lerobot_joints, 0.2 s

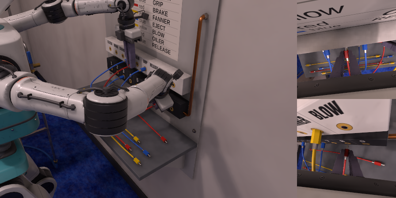R joints 98 66 -110 98 -65 42 -154, 553 -245 133, 38 53 -76, 0 -82 -57, 14. L joints 105 -10 -92 42 -81 95 -128, 557 -59 243, 8 0 -100, -1 -100 0, 14. Torso joints 355. Camera 7 -901 687, 52 67 -53, 80 -61 1
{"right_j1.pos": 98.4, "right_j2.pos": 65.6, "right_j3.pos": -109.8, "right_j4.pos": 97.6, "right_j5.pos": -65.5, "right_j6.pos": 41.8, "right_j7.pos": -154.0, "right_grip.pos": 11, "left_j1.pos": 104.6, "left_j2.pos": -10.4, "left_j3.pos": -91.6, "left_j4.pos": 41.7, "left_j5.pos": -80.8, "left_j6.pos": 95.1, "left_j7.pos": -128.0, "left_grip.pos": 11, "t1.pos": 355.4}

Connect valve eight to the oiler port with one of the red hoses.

{"right_j1.pos": 98.3, "right_j2.pos": 65.1, "right_j3.pos": -109.4, "right_j4.pos": 96.7, "right_j5.pos": -65.1, "right_j6.pos": 42.2, "right_j7.pos": -154.3, "right_grip.pos": 0, "left_j1.pos": 104.5, "left_j2.pos": -10.9, "left_j3.pos": -91.7, "left_j4.pos": 40.2, "left_j5.pos": -81.0, "left_j6.pos": 95.1, "left_j7.pos": -128.9, "left_grip.pos": 0, "t1.pos": 355.4}
